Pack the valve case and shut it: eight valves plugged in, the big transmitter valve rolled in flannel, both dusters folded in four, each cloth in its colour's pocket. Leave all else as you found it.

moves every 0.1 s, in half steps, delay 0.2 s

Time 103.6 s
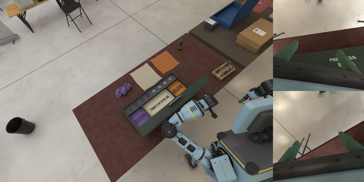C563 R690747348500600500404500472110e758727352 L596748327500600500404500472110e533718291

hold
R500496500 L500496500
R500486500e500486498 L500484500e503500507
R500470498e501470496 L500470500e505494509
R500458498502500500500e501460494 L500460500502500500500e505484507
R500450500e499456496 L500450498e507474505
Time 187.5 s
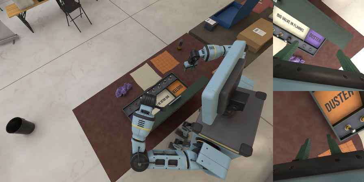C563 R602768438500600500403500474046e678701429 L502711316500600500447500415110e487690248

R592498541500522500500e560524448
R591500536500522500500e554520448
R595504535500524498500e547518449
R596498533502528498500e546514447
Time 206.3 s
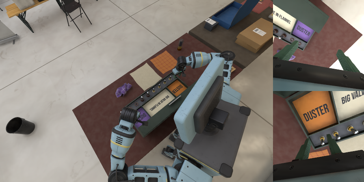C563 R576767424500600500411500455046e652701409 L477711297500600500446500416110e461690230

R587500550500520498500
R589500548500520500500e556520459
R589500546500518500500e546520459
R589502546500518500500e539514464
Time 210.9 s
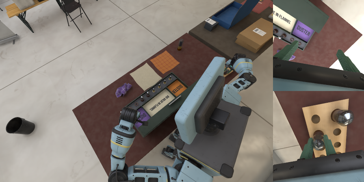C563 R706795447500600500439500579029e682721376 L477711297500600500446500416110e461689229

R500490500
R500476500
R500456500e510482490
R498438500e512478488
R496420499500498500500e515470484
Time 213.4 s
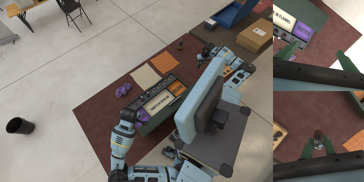C563 R627765450500600501400500493029e676707389 L477711297500600500446500416110e461690230

R408500458498480502500e470500531
R408498456500480502500e468492533
R411502454500480500500e461490536
R409498454500480500500
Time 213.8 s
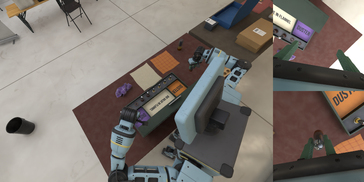C563 R607765441501600500403501477029e671706395 L477711297500600500446500416110e461689229

R411502450498482500500
R409498450500482502500
R413502450500480502500
R411500450500480500500
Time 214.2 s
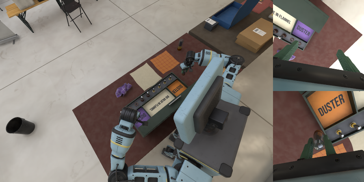C563 R585765429501600500408501462029e658702405 L477711297500600500446500416110e461690230

R411500450500482500500
R409500450500488502500e418480536
R411500450500494502500
R411498450500496500500
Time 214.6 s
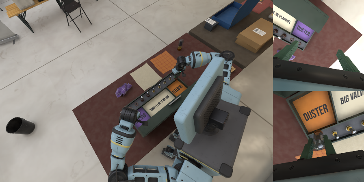C563 R566766417501600500413501450029e642699414 L477711297500600500446500416110e461690230

R414504448498496500500
R409500450500496502500
R411500450500496502500e401486511
R412502448500496500500e396486504
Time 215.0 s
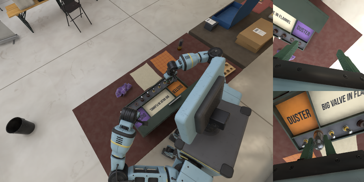C563 R549766408501600500415501448029e626696418 L477711297500600500446500416110e461690229

R412502448500496500500e397492496
R412500448500496502500e400494489
R414504448500496500500
R414504448500496500500
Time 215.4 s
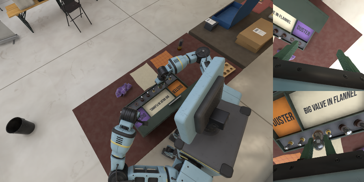C563 R530766396500600500416501445029e604694419 L477710297500600500446500416110e461689230

R414502448500496502500
R416502449500496502500
R414504448
R412504444500496500500e409502454
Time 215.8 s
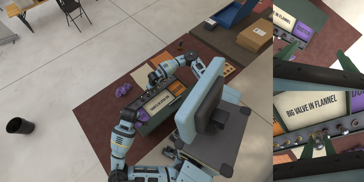C563 R511767385501600500418501443029e583694414 L477711297500600500446500416110e461690229

R412506444e412502446
R412504444502496502500
R418500447502496502500
R435504456500496500500
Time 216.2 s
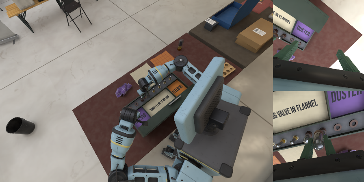C563 R492768373501600500419501441029e563696404 L476711297500600500446500416110e461690230

R453504469
R476500484
hold
hold
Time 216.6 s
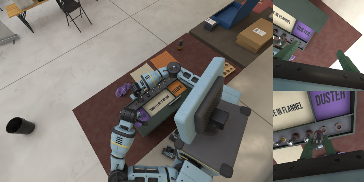C563 R479769364501600500421501439029e550698392 L476711297500600500446500416110e461690230

hold
hold
R498500500e498482498
Re495468493
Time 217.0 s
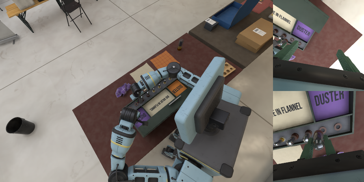C563 R479768364501600500421501439029e549698391 L477711297500600500446500416110e461690229

R500500500e495462491
Re496462489
Re496466487
hold
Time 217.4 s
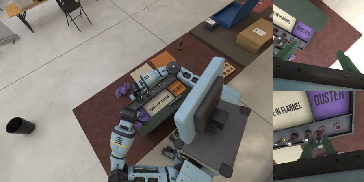C563 R479768364501600500421501439029e548693390 L477711297500600500446500416110e461690230

hold
hold
hold
hold
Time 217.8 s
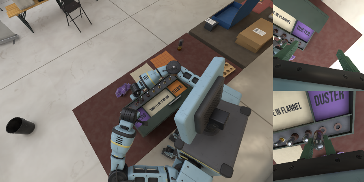C563 R479769364501600500421501439029e548689388 L477711297500600500446500416110e461690230

R489514504
R478534508
R472556511
R469568513
R480564509
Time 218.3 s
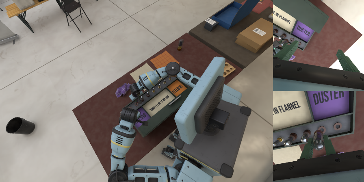C563 R477772365501600500421501439029e546692387 L477711297500600500446500416110e461690230

R493550503
R500534502
R500524500
R498512500
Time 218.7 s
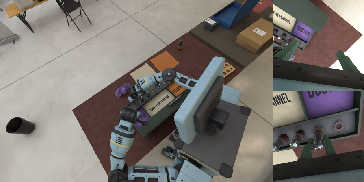C563 R472785367501600500421501439029e542702382 L476711297500600500446500416110e461690230

hold
hold
R502500500
hold
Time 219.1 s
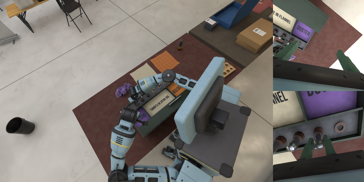C563 R472788367501600500421501439029e542704381 L477711297500600500446500416110e461690230

R500502500
R498504498
R498506498
R500506500
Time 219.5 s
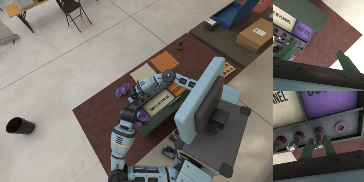C563 R472789367501600500421501439029e542704382 L477711297500600500446500416110e461690230

R500508500
R500508500
R502508500
R502508500
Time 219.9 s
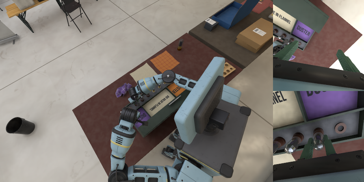C563 R472790366501600500421501439029e542705381 L477711297500600500446500416110e461690229

R502510500
R502512502
R500514500
R500516500
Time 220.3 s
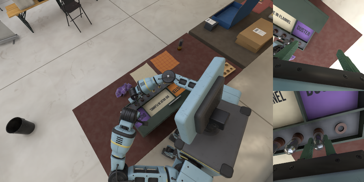C563 R472790366500600500421500439029e542705381 L477711297500600500446500416110e461690230

R500518500
R502518500
hold
hold
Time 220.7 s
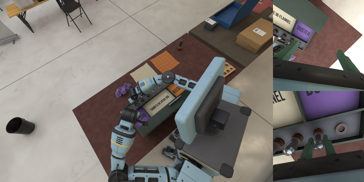C563 R472791366501600500421501439029e541706380 L477711297500600500446500416110e461690230

hold
hold
R500510500
R500506500
R500502500
R502498500
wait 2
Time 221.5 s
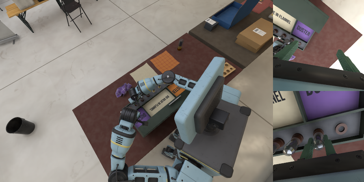C563 R472791366501600500421501439029e542706381 L477711297500600500446500416110e461690230

hold
hold
R500498500500500500517
hold
hold
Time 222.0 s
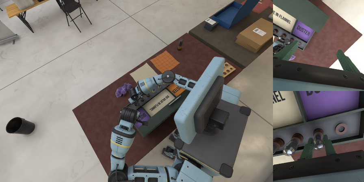C563 R472791366500600500421500439029e542706381 L477711297500600500446500416110e461690230

hold
hold
hold
hold
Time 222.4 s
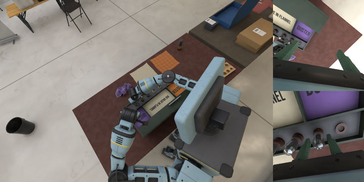C563 R472791366500600500421500439046e542706381 L477711297500600500446500416110e461690230

R500478500
R502454500
R504428501
R513418496e515438519
R542426491
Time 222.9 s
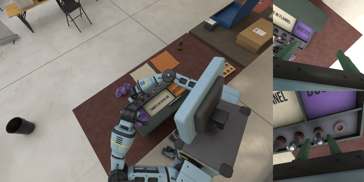C563 R472786367500600500421500439046e542703382 L477711297500600500446500416110e461690230

R575450489
R591472504
R594484522
R593494537498504498500
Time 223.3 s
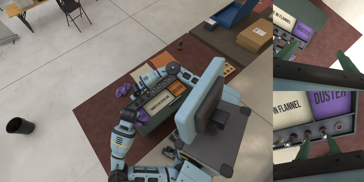C563 R481771365500600501421500439046e549689390 L476711297500600500446500416110e461690229

R589498546
R586498554500504500500e579482550
R586500556500506500500e582484545
R586500556e584490541
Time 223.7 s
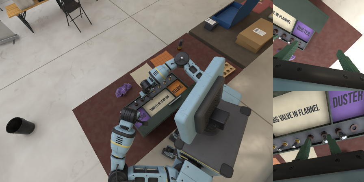C563 R501769372500600500420500440046e565684403 L477711297500600500446500416110e461690229

R584498555500504498500
R583500557500504498500e595514537
R581498559500504498500e600524532
R581500559500504500500e603526524
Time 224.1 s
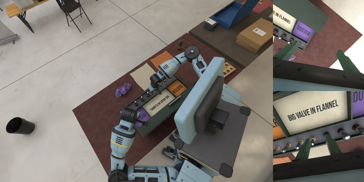C563 R519769384500600500418500443046e583681412 L477711297500600500446500416110e461690230

R581500559500504500500e606532519
R583500559500504498500e606532510
R581498559500504498500
R581496559500504500500
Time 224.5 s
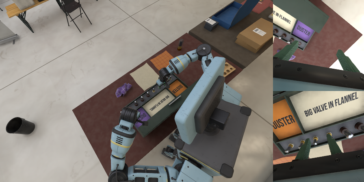C563 R537768397499600500416500446046e607687418 L477711297500600500446500416110e461690229

R582502555500504498500
R581500557500504498500
R582500555500504500500
R584502555500508500500
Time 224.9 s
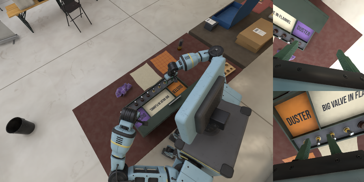C563 R555768410500600500414500448046e629693417 L477711297500600500446500416110e461690229

R586502554500512498500
R586500552500516498500
R587500550502518500500
R587500550502518500500
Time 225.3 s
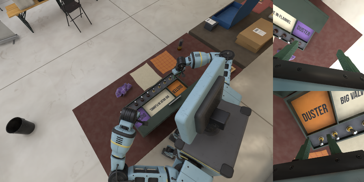C563 R573768422500600500412500453046e648699411 L477711297500600500446500416110e461689229

R589500550500518498500
R587500548500518498500e548524460
R589500546500518500500e543528461
R587498546500518500500e539524460
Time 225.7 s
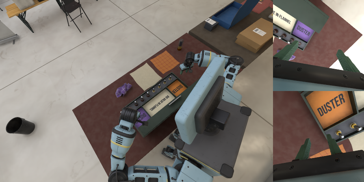C563 R592768433500600500406500466046e662705402 L477711297500600500446500416110e461689229

R590496544500520500500e533516465
R592500541500520498500e528514468
R590500540500522498500e526510470
R589500536502524500500e521512473
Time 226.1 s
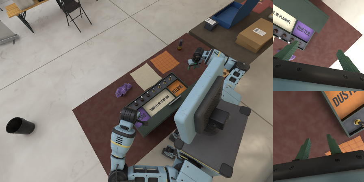C563 R611768443500600500402500479046e671710394 L477711297500600500446500416110e461690230

R588500532500526500500e518506477
R581500526500528498500e513506482
R572502519500532498500e514506480
R571504514502534500500e514508480
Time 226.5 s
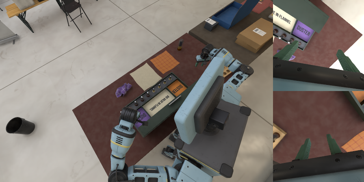C563 R631768451500600500400500497046e676712388 L477711297500600500446500416110e461690230

R569502510502534500500e514506480
R572502506500534498500e511508482
R572504505500532498500
R569506502500532500500
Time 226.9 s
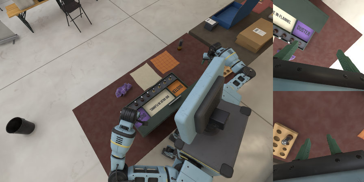C563 R647768454500600501402499521046e679714384 L477710297500600500446500416110e461689229

R567510500500534500500
R565512497500534500500
R566512495500532500500e507512485
R564514495500532500500
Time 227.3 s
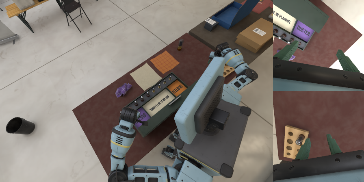C563 R662769455500600500411500545046e681715380 L477711297500600500446500416110e461690229

R562516495500534498500
R560520494500532498500
R560528494500530500500
R552552495500524500500e496522497
